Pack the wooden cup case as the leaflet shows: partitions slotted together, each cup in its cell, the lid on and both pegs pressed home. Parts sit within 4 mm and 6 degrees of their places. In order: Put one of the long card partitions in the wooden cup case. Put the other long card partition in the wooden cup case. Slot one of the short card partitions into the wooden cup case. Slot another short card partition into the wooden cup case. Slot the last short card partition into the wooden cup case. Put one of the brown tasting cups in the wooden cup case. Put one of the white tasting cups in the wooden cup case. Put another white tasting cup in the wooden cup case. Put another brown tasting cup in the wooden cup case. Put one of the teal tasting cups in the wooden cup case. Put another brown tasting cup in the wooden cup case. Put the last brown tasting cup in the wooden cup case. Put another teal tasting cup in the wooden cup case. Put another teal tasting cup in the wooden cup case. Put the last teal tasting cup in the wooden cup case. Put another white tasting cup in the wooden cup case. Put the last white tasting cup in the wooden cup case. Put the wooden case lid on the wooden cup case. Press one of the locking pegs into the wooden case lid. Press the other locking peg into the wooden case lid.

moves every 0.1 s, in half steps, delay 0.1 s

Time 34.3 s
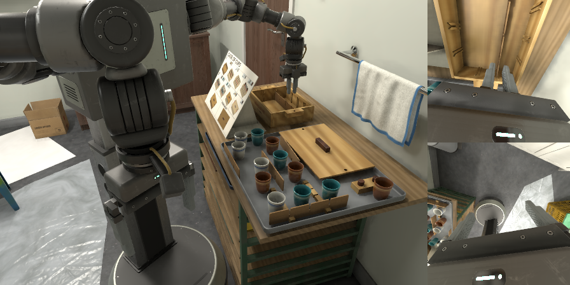C532 R470597333500600500431500428110e411519330 L576653582499600500598500518017e523557594

L515496408500510500500
L513496408498510499500
L509496407498512499500
L507496406500514500500
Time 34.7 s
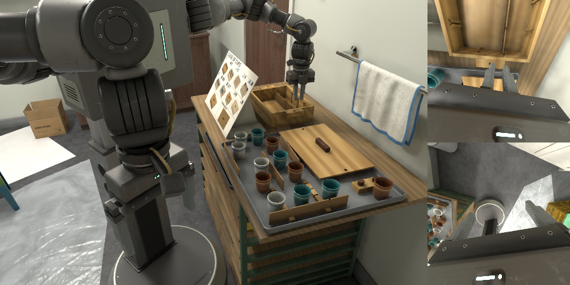C532 R470597333500600500431500428110e411519330 L580652562500600501599500511017e532556588

L506498408499518502500
L504500407498520501500
L501500406498522499500
L498500408500522500500
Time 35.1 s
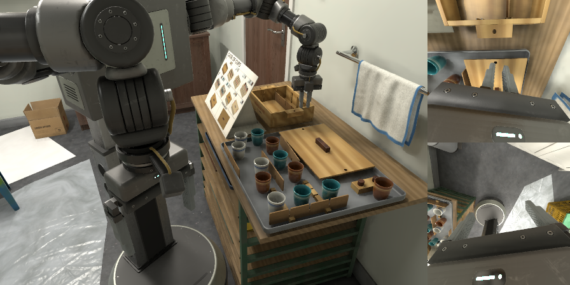C532 R470597333500600500431500428110e411519330 L581652542500600500600500498017e544553579

L497502405500526500500
L494504408500528500500e545500440
L492502408500530500500
L489500409500530500500
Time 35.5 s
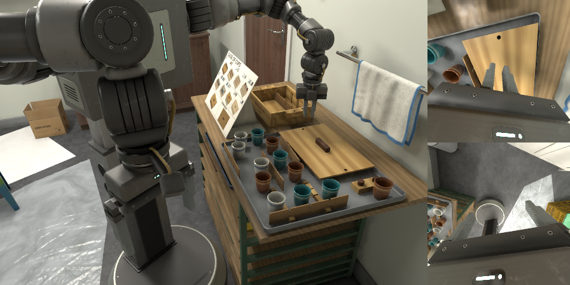C532 R470597333500600500431500427110e411520330 L580653519500600501597500477017e557551563

L489500409498528499500
L489504409498528501500
L490504407499530502500
L490502407500530500500
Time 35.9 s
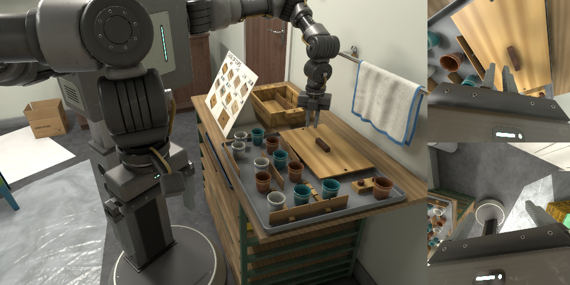C532 R470597333500600500431500427110e411520330 L578653502500600500591500459017e563551551

L490502405500530500500
L492502408500528500500
L492502408500528500500
L491500410500530500500
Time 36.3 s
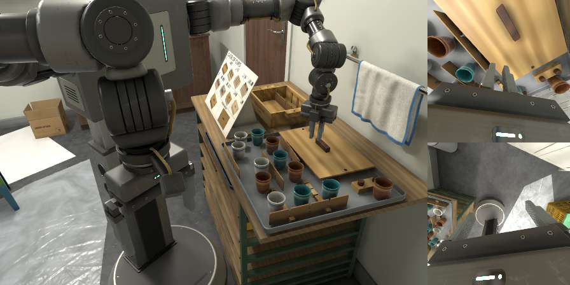C532 R470597333500600500431500428110e411520330 L576654481500600501580501440017e570551532

L490500407498530499500
L489500405498530499500e506496408
L488500407500528500500
L490498407500528500500
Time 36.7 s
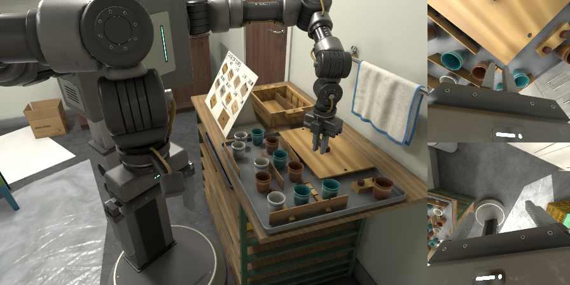C532 R470597333500600500431500428110e411520330 L574654461500600500564500423017e572552512

L488498407500530500500
R500500500 L489500409500530500500
L490498407498528499500
L489500409498528499500
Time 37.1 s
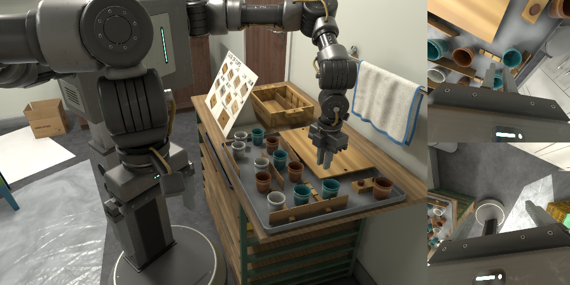C532 R470597333500600500431500427110e411520330 L572654438500600501543501410017e569552488

L492510421501526498500
L494522436501520498500
L497534462498512499500e480520456
L498542487
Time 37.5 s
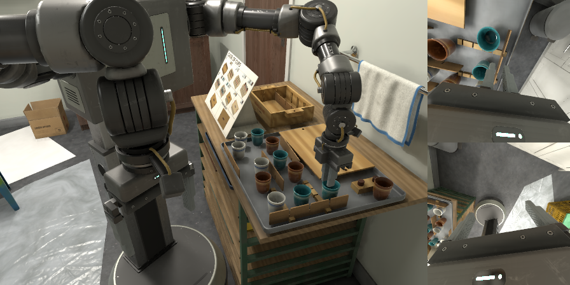C532 R470597333500600500431500427110e411520330 L570657422500600501527501404017e564556473

L502538501
L499528504
L500512500
hold
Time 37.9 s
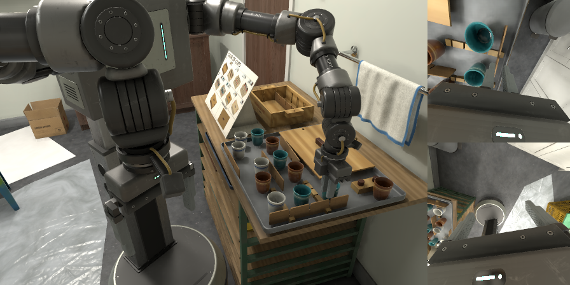C532 R470597333500600500431500428110e411519330 L570664422500600500526500403017e563560472

hold
hold
L501508504500502500500
L500518506
